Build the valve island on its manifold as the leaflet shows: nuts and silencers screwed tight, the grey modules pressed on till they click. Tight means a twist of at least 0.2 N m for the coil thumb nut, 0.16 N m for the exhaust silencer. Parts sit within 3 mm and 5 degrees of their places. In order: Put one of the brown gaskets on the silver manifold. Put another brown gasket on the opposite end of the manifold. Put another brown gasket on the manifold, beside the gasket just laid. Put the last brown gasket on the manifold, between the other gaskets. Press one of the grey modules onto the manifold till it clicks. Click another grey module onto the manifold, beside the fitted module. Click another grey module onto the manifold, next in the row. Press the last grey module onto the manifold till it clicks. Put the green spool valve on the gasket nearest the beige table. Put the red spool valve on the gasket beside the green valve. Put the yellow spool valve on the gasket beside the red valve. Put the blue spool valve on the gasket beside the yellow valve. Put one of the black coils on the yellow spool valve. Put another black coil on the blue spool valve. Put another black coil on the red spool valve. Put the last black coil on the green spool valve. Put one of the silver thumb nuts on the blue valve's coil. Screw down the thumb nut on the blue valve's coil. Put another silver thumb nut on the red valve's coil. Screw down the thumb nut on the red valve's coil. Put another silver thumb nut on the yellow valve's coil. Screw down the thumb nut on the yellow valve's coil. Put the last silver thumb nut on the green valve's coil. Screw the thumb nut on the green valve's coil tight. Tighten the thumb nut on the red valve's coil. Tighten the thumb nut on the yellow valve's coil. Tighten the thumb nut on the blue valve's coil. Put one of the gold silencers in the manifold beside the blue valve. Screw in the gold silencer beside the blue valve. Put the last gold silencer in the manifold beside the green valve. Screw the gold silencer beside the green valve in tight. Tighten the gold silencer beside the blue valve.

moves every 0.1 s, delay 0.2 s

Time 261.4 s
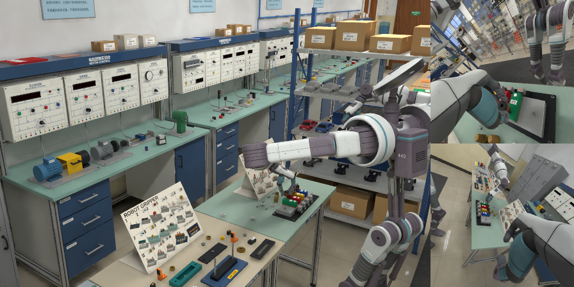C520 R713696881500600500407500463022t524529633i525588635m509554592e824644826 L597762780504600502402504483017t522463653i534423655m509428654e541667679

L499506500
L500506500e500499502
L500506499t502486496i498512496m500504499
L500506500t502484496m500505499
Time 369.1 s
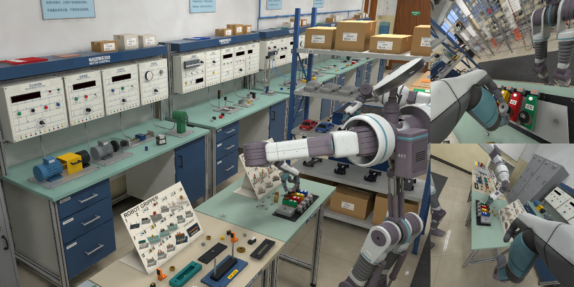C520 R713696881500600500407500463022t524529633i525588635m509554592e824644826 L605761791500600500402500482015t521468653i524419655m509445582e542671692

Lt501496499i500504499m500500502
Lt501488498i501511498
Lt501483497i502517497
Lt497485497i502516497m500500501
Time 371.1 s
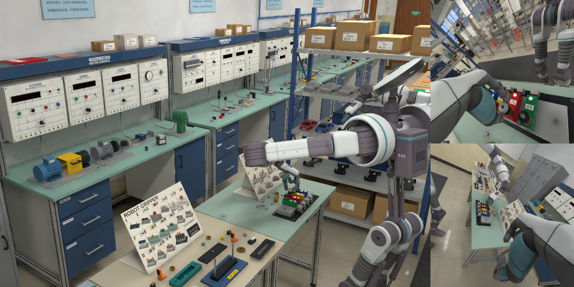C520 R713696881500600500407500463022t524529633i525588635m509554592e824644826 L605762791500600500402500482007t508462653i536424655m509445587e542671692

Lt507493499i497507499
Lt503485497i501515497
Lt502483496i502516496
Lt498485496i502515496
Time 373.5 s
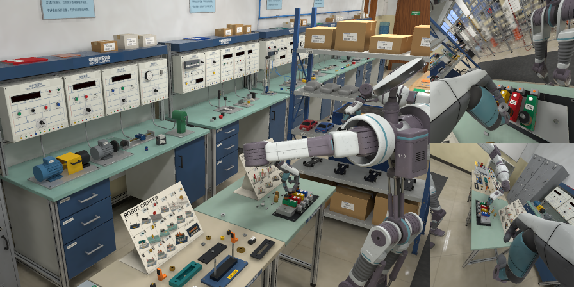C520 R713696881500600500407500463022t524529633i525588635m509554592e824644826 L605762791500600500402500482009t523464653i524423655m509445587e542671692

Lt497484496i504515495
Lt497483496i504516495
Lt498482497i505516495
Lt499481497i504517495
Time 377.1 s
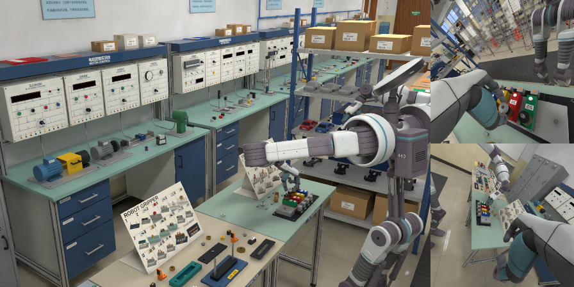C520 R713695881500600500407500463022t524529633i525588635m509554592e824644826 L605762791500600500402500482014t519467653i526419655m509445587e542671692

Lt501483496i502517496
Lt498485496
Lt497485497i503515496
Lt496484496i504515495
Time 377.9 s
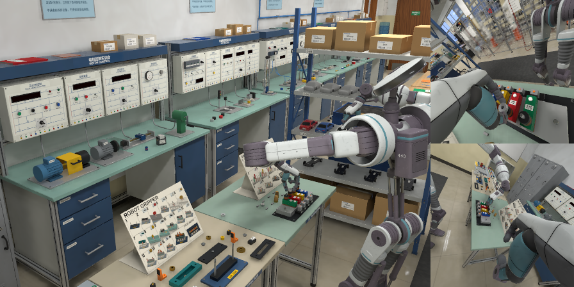C520 R713695881500600500407500463022t524529633i525588635m509554592e824644826 L605762791500600500402500482007t516463653i528425655m509445587e542671691

Lt502481497i501518495
L500501501t503482497
Lt496498500i503502500
Lt495501500i504499500
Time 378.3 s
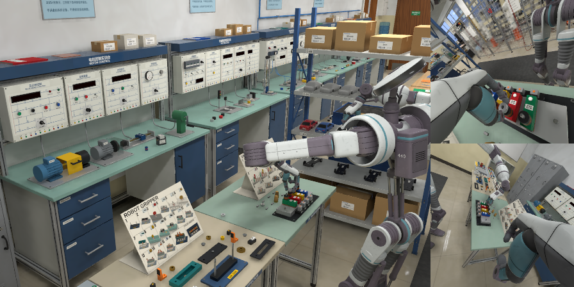C520 R713695881500600500407500463022t524529633i525588635m509554592e824644826 L605762791500600500402500482000t508456653i538430655m509445587e542671691

Lt496503500i503498500
Lt501506500i498494500
Lt510509500i491491500
Lt517509500i485491500
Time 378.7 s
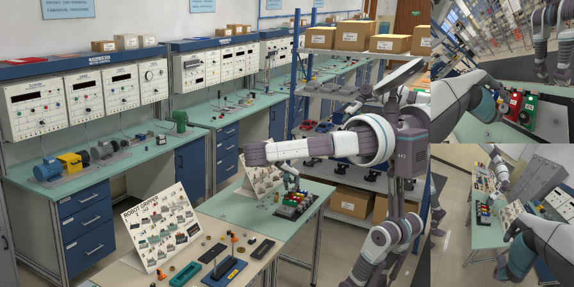C520 R713696881500600500407500463022t524529633i525588635m509554592e824644826 L605762791500600500402500482001t503458653i541429655m509445587e542671692

Lt516507500i486494500
Lt510499499i492502499
Lt504490498i498511498
Lt502483497i502517497
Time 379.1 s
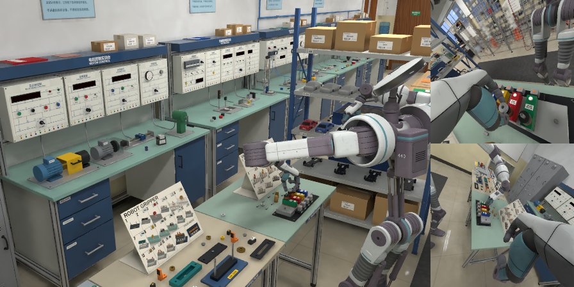C520 R713696881500600500407500463022t524529633i525588635m509554592e824644826 L605762791500600500402500482015t521467653i525419655m509445587e542671692

Lt498484497i502516496
hold
Lt497485496i503515495
Lt497484496i504516495
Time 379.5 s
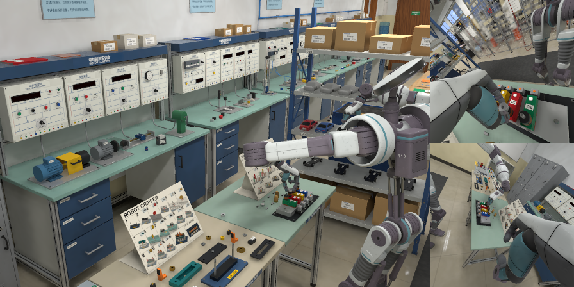C520 R713696881500600500407500463022t524529633i525588635m509554592e824644826 L605762791500600500402500482009t521464653i524424655m509445587e542671692

Lt497482496i505516495
Lt498481496i505517495
Lt498481497i504517495
Lt500481497i502518495
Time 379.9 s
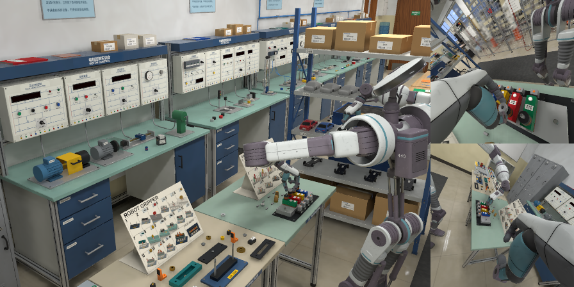C520 R713696881500600500407500463022t524529633i525588635m509554592e824644826 L605762791500600500402500482007t515462653i529425655m509445587e542671691

Lt502481497i499518495
Lt496497500i503504500
Lt496500500i504500500
Lt495502500i504499499
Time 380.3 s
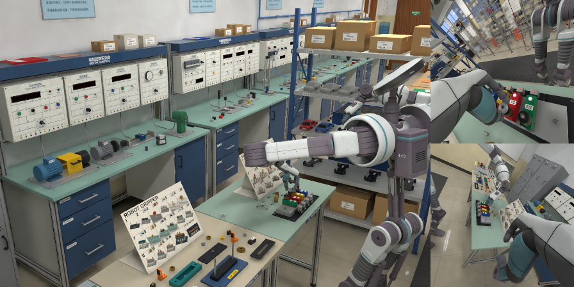C520 R713695881500600500407500463022t524529633i525588635m509554592e824644826 L605762791500600500402500482000t507456653i537430655m509445587e542671691

Lt499504500i501496499
Lt507508500i494492500
Lt515509500i487491500
Lt517508500i484493500
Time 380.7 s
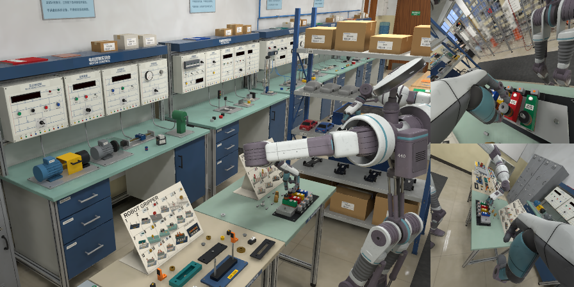C520 R713696881500600500407500463022t524529633i525588635m509554592e824644826 L605762791500600500402500482003t504459653i540427654m509445587e542671692

Lt512502500i489499500
Lt506493499i496507499
Lt503485497i501515497
Lt502483496i502516496
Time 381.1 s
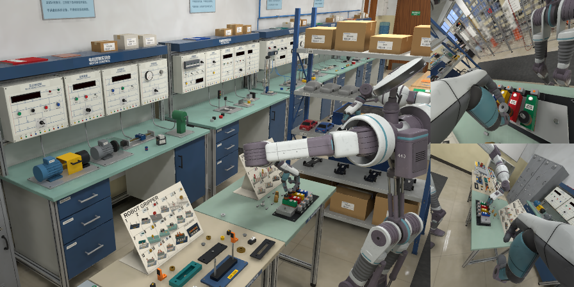C520 R713696881500600500407500463022t524529633i525588635m509554592e824644826 L605762791500600500402500482012t522466653i524421655m509445587e542671692

Lt498485496i502516496
Lt497485496i503516495
Lt496484496i504516495
Lt497483496i505516495
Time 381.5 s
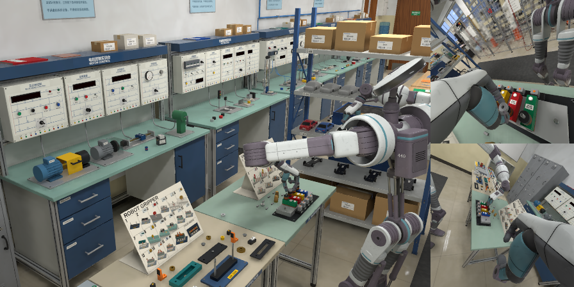C520 R713696881500600500407500463022t524529633i525588635m509554592e824644826 L605762791500600500402500482009t521464653i524424655m509445587e542671692

Lt498482496i506516495
Lt499481497i505517495
Lt500481497i503518495
Lt502481497i500518495
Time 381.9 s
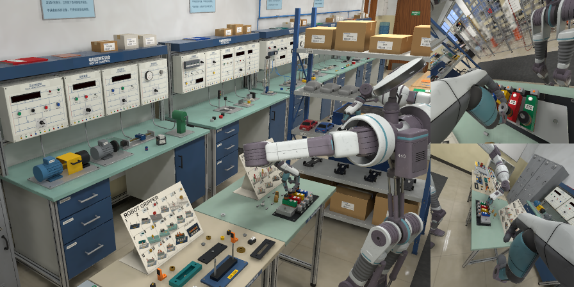C520 R713695881500600500407500463022t524529633i525588635m509554592e824644826 L605762791500600500402500482006t514461653i531425655m509445587e542671691

Lt503482497
Lt496499500i503501500
Lt495502500i504498500
Lt497504500i503497500
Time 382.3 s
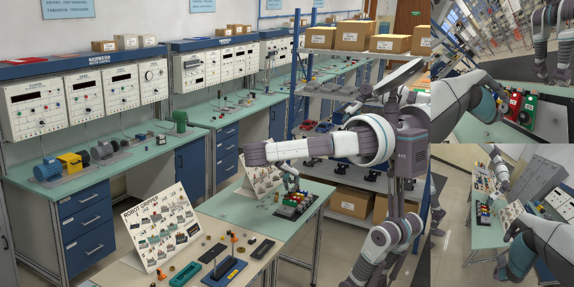C520 R713695881500600500407500463022t524529633i525588635m509554592e824644826 L605762791500600500402500482000t507455653i539430655m509445587e542671691

Lt503507500i497494500
Lt511509500i489491500
Lt517509500i484492500
Lt515505500i487496500
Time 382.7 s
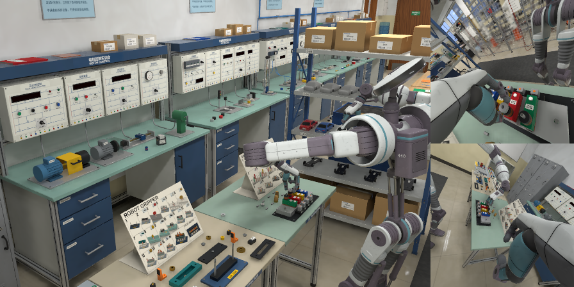C520 R713696881500600500407500463022t524529633i525588635m509554592e824644826 L605762791500600500402500482005t506461653i539426655m509445587e542671692

Lt509497499i493504499
Lt504488498i499512498
Lt502483497i502516496
Lt497485497i502516496
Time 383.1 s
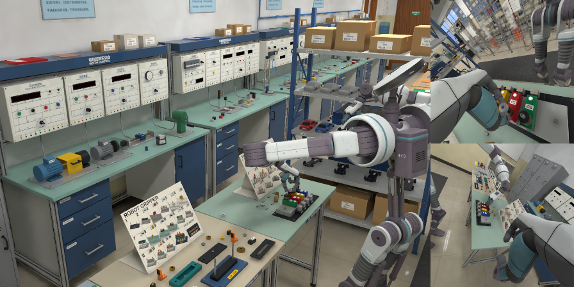C520 R713696881500600500407500463022t524529633i525588635m509554592e824644826 L605762791500600500402500482011t523465653i524422655m509445587e542671692

Lt497485496
Lt496484496i503516495
Lt497483496i505516495
Lt497482496i506516495
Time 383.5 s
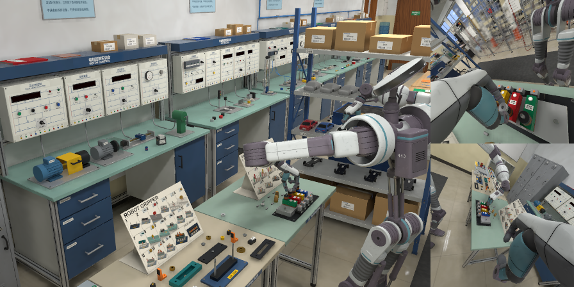C520 R713696881500600500407500463022t524529633i525588635m509554592e824644826 L605762791500600500402500482009t520464653i524424655m509445587e542671692

Lt498481497i505517495
Lt499481497i503518495
Lt501481497i501518495
Lt503482497i499518495
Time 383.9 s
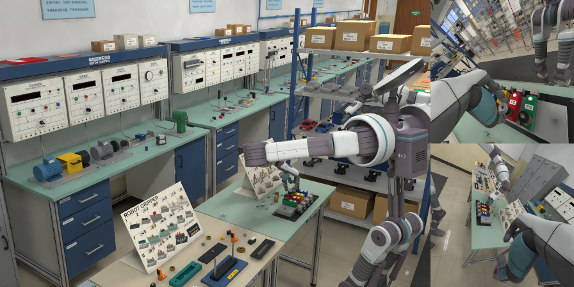C520 R713696881500600500407500463022t524529633i525588635m509554592e824644826 L605762791500600500402500482004t513460653i533426655m509445587e542671691

Lt496497500i503503500
Lt495500500i504500499
Lt496502500i504498499
Lt500505499i499495499
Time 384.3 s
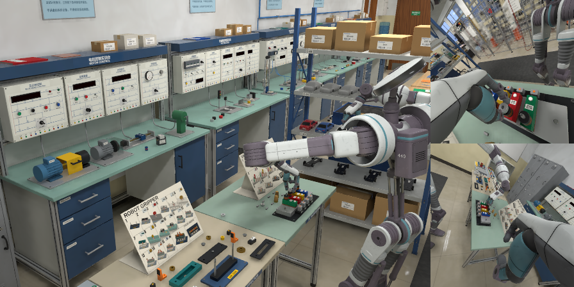C520 R713696881500600500407500463022t524529633i525588635m509554592e824644826 L605762791500600500402500482000t505457653i540430655m509445587e542671692

Lt508509500i492492500
Lt515510500i485491500
Lt517508500i485494500
Lt512501500i491500500
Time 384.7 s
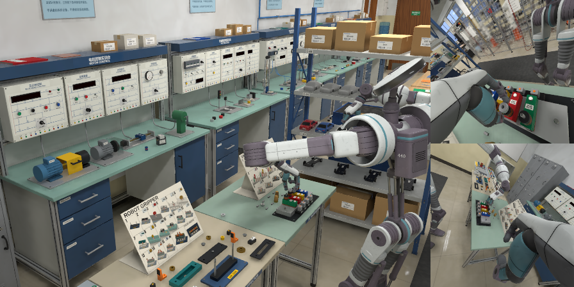C520 R713696881500600500407500463022t524529633i525588635m509554592e824644826 L605762791500600500402500482008t509463653i536423655m509445587e542671692

L500501500t505491498i497509498
Lt502484497i501516497
Lt498484496i503516496
hold
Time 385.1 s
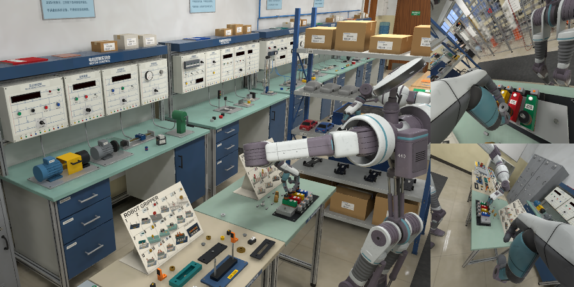C520 R713696881500600500407500463022t524529633i525588635m509554592e824644826 L605762791500600500402500482010t523464653i524423654m509445587e542671692

Lt497485496i503515495
Lt497484496i503516495
Lt497483496i504516495
Lt497482497i505516495
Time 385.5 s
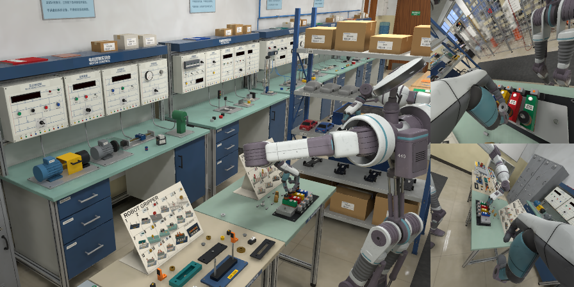C520 R713696881500600500407500463022t524529633i525588635m509554592e824644826 L605762791500600500402500482009t519464653i525424655m509445587e542671692

Lt499481497i505517495
Lt500480497i503518495
Lt502481497i500518495
Lt496496500i503504500
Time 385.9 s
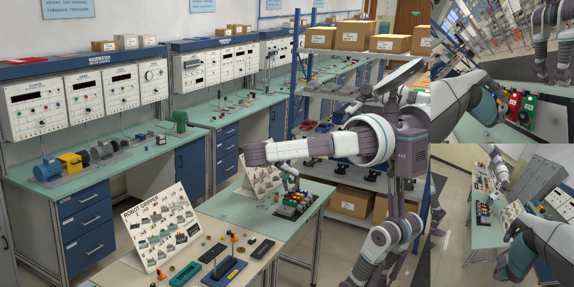C520 R713695881500600500407500463022t524529633i525588635m509554592e824644826 L605762791500600500402500482003t511460653i534427655m509445587e542671691

Lt496500500i503501500
Lt495502500i504499500
Lt498503500i501497500
Lt505507500i495493500
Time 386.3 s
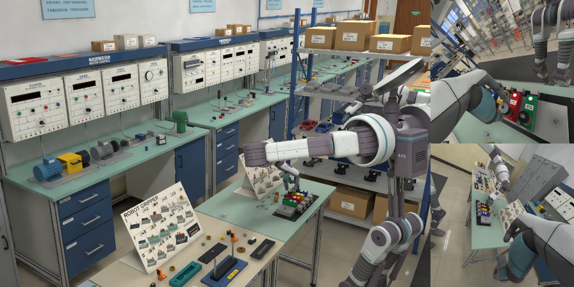C520 R713696881500600500407500463022t524529633i525588635m509554592e824644826 L605762791500600500402500482000t505457653i540430655m509445587e542671692

Lt513510500i488491500
Lt517509500i484492500
Lt514504500i488497500
Lt508495499i495505499
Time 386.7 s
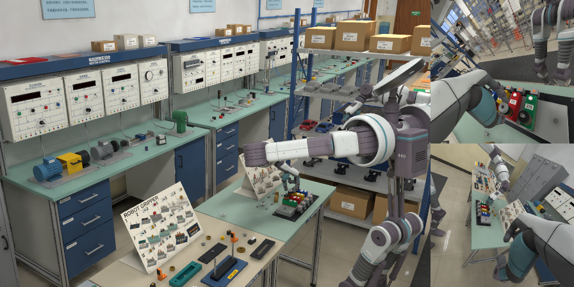C520 R713696881500600500407500463022t524529633i525588635m509554592e824644826 L605762791500600500402500482011t513465653i532421655m509445587e542671692

Lt503486497i500514497
Lt502483496i502517496
Lt497485497
Li503515495
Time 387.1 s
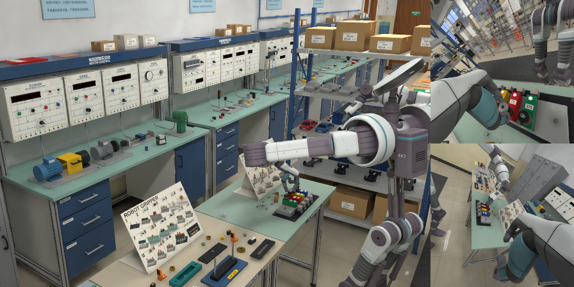C520 R713696881500600500407500463022t524529633i525588635m509554592e824644826 L605762791500600500402500482009t523464653i524423655m509445587e542671692

Lt496484496i504516495
Lt497483496i505516495
Lt497482496i505516495
Lt498481497i504517495
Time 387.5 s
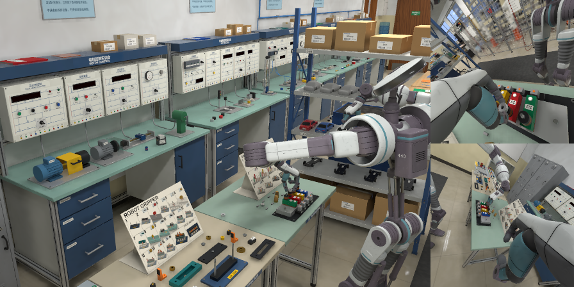C520 R713695881500600500407500463022t524529633i525588635m509554592e824644826 L605762791500600500402500482008t518463653i526424655m509445587e542671692

Lt500481497i503518495
Lt502481497i501518495
Lt503482497i498517495
Lt496498500i503502500
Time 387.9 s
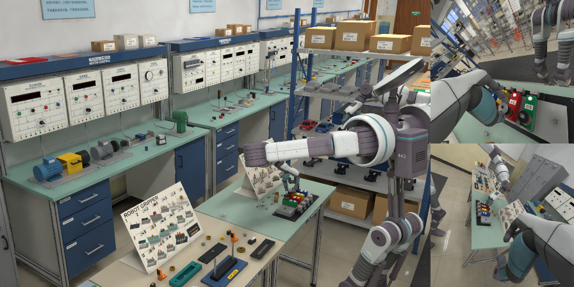C520 R713695881500600500407500463022t524529633i525588635m509554592e824644826 L605762791500600500402500482002t510458653i536428655m509445587e542671691

Lt495501500i505500499
Lt496503500i504498499
Lt501506500i498495500
Lt509509500i490491500
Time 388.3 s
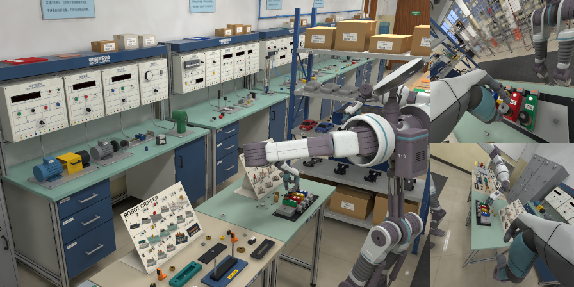C520 R713696881500600500407500463022t524529633i525588635m509554592e824644826 L605762791500600500402500482000t504457653i541430655m509445587e542671692

Lt516509500i484491500
Lt517507500i486494500
Lt510499499i492502499
Lt505490498i499511498
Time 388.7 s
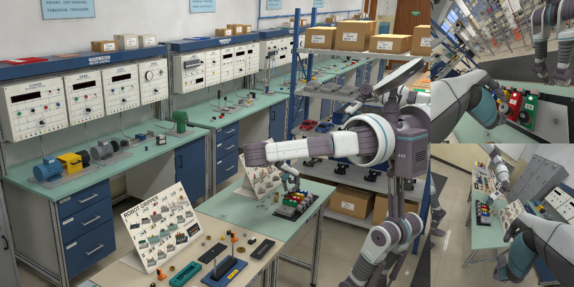C520 R713696881500600500407500463022t524529633i525588635m509554592e824644826 L605762791500600500402500482013t516466653i528420655m509445587e542671692

Lt502484497i502517497
Lt498484496i502516496
hold
Lt497484496i503515495
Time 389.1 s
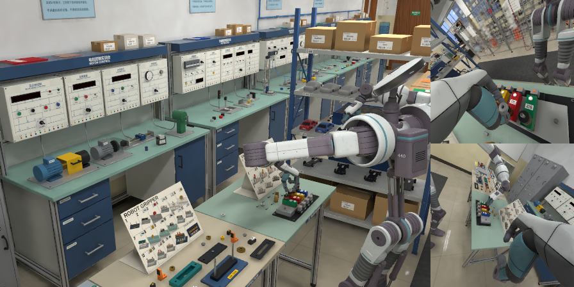C520 R713696881500600500407500463022t524529633i525588635m509554592e824644826 L605762791500600500402500482009t523464653i524423655m509445587e542671692

Lt497483496i505516495
Lt497482496i506516495
Lt498481496i505517495
Lt499481497i503517495
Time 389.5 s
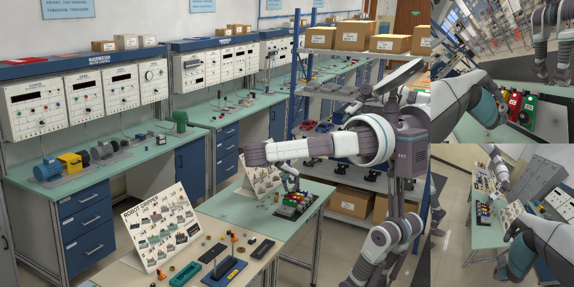C520 R713695881500600500407500463022t524529633i525588635m509554592e824644826 L605762791500600500402500482008t517463653i527424655m509445587e542671692

Lt501481497i501518495
hold
Lt496497500i503503500
Lt495500500i504500500
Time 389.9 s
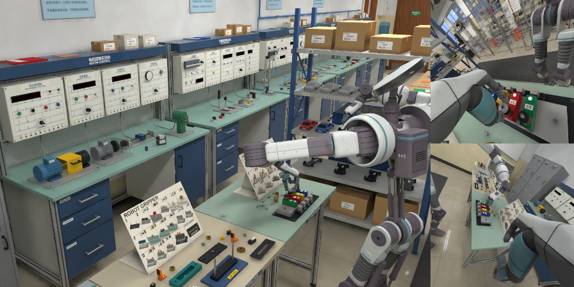C520 R713695881500600500407500463022t524529633i525588635m509554592e824644826 L605762791500600500402500482000t509458653i536429655m509445587e542671691

Lt495501500i505499499
Lt499504500i501497499
Lt507508500i494493500
Lt514510500i486491500
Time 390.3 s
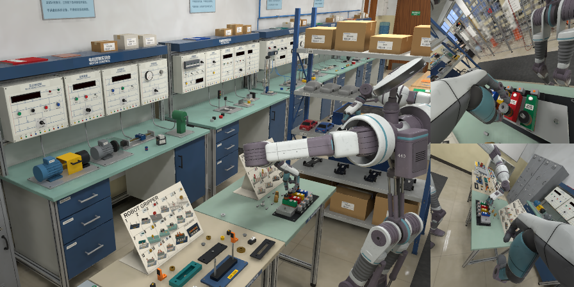C520 R713696881500600500407500463022t524529633i525588635m509554592e824644826 L605762791500600500402500482000t503457653i542429654m509445587e542671692

Lt517508500i483493500
Lt512502500i489498500
Lt507493499i496507499
Lt503485497i501515497
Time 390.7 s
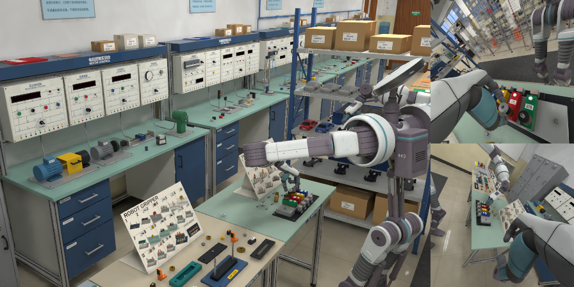C520 R713695881500600500407500463022t524529633i525588635m509554592e824644826 L605762791500600500402500482014t519467653i525419655m509445587e542671692

Lt502483496i502516496
Lt498485496i503516496
Lt497485496
Lt496484496i504516495
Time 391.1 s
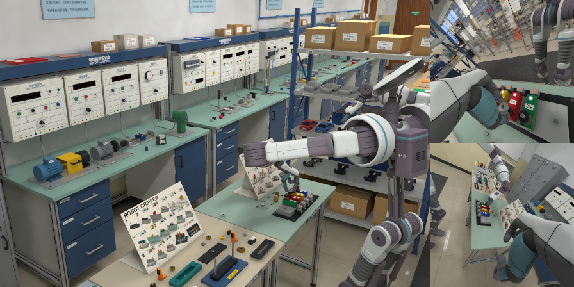C520 R713696881500600500407500463022t524529633i525588635m509554592e824644826 L605762791500600500402500482009t522464653i524423655m509445587e542671692

Lt497483496i505516495
Lt497482497i505517495
Lt499481497i504517495
Lt500481497i502517495
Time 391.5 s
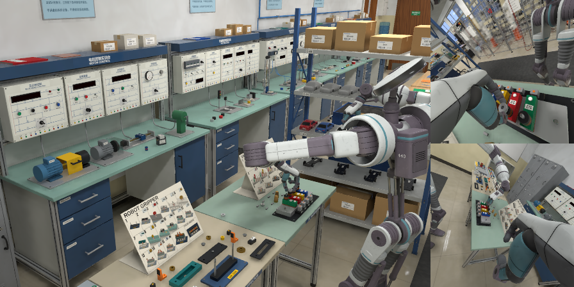C520 R713695881500600500407500463022t524529633i525588635m509554592e824644826 L605762791500600500402500482007t516462653i529425655m509445587e542671692

Lt502481497i501518495
hold
Lt496498500i504502500
Lt495502500i504498500
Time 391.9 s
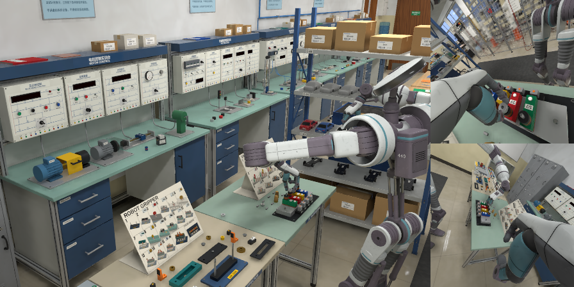C520 R713695881500600500407500463022t524529633i525588635m509554592e824644826 L605762791500600500402500482000t508457653i537430655m509445587e542671691

Lt496504500i502497500
Lt503507500i497493500
Lt511510500i489491500
Lt517509500i484492500
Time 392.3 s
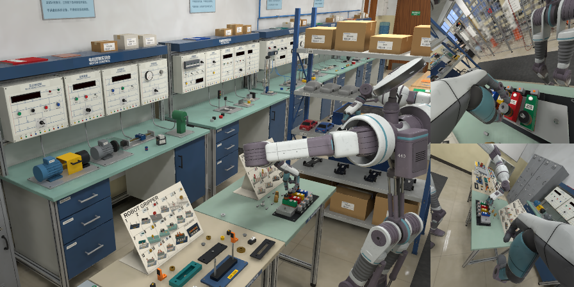C520 R713696881500600500407500463022t524529633i525588635m509554592e824644826 L605762791500600500402500482001t503458653i541428655m509445587e542671692

Lt515505500i487496500
Lt509497499i493504499
Lt504488498i499512498
Lt502483496i502517496
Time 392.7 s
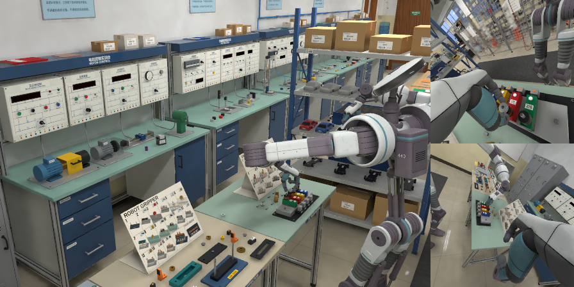C520 R713696881500600500407500463022t524529633i525588635m509554592e824644826 L605762791500600500402500482015t521467653i525419655m509445587e542671692

Lt498485497i503516496
Lt497485496i503515495
Lt497484496
Lt497483496i504516495
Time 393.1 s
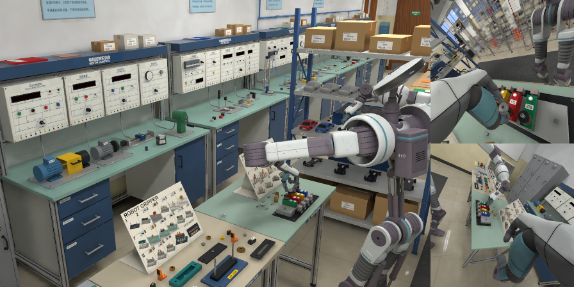C520 R713696881500600500407500463022t524529633i525588635m509554592e824644826 L605762791500600500402500482009t522464653i524424655m509445587e542671692

Lt497482496i505516495
Lt498481497i505517495
Lt499481497i503518495
Lt501481497i501518495
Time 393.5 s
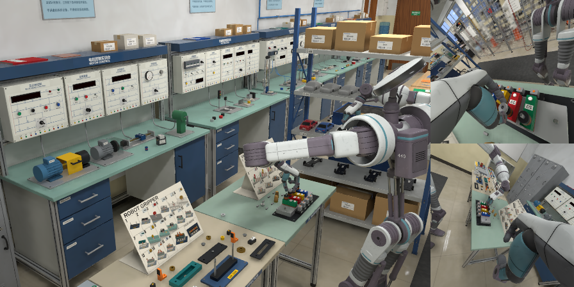C520 R713695881500600500407500463022t524529633i525588635m509554592e824644826 L605762791500600500402500482005t514461653i531425655m509445587e542671691

Lt503482497i499518495
Lt496497500i503503499
Lt495500500i505500499
Lt495502500i504499499
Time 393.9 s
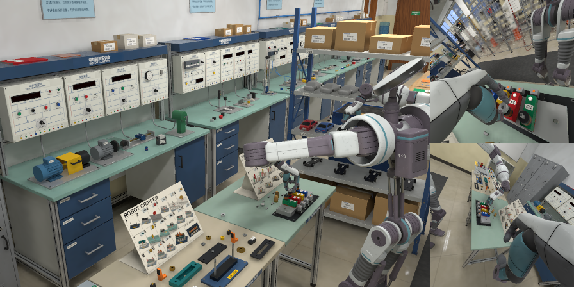C520 R713696881500600500407500463022t524529633i525588635m509554592e824644826 L605762791500600500402500482000t508456653i537429655m509445587e542671692

Lt501505500i500496500
Lt508509500i492492500
Lt515510500i485491500
Lt517508500i485493500
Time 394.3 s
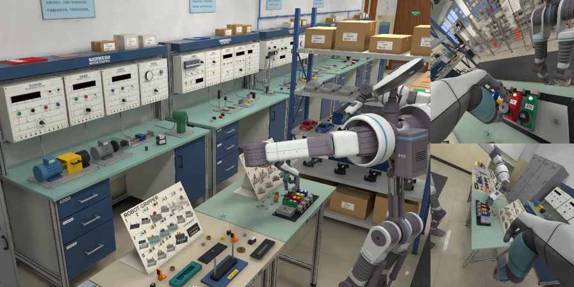C520 R713696881500600500407500463022t524529633i525588635m509554592e824644826 L605762791500600500402500482005t507461653i538425655m509445587e542671692

Lt511501499i490500500
Lt506491498i497509498
Lt502484497i501516497
Lt498484497i503516496
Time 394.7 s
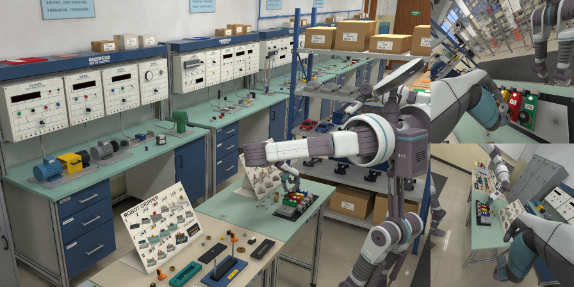C520 R713696881500600500407500463022t524529633i525588635m509554592e824644826 L605762791500600500402500482013t522466653i524420655m509445587e542671692

hold
Lt497485496i503515495
L500501500t498484496i504516495
Lt498483496i505516495
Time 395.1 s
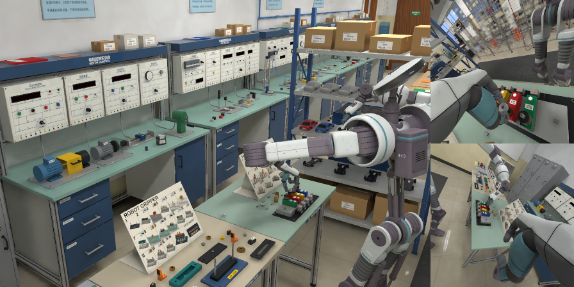C520 R713696881500600500407500463022t524529633i525588635m509554592e824644826 L605762791500600500402500482009t520463653i525424655m509445587e542671692

Lt498482496i505517495
Lt499481497i503517495
Lt500481497i501518495
Lt503481497i500517495
